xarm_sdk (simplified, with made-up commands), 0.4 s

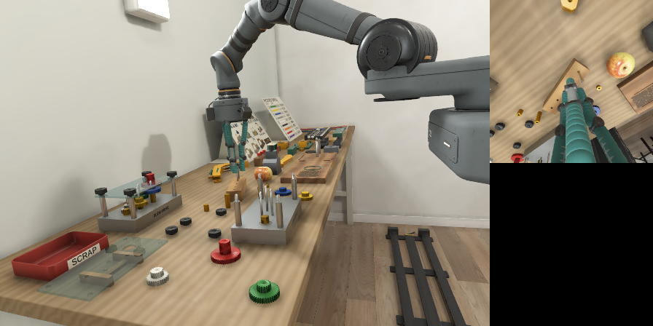R 625 -222 871, -1 0 -100, 3 -100 0, 19. Base. Camera 268 638 1062, 35 -92 -19, -94 -34 -8
arm.set_servo_cartesian([625.2, -222.1, 871.3, -179.9, 0.3, 1.9])
arm.set_gripper_position(126)
base.move(0.0, 0.0, 0.0)

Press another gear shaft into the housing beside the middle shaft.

arm.set_servo_cartesian([625.1, -222.0, 864.9, -179.9, 0.1, 1.9])
